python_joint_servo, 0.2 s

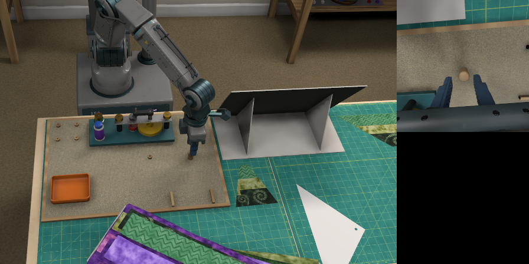R joints 1 26 38 101 -18 60 -47, 493 226 68, 0 -1 -100, 100 0 0, 36. Torso joints 459. Base. Camera 1443 -17 1223, -65 18 -74, 16 98 9
arm.servo_j([0.024, 0.449, 0.658, 1.766, -0.317, 1.040, -0.822])
arm.gripper.move(0.036)
torso.move(0.459)
base.move(0.000, 0.000, 0.000)

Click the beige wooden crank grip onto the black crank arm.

arm.servo_j([0.022, 0.454, 0.655, 1.772, -0.321, 1.028, -0.819])
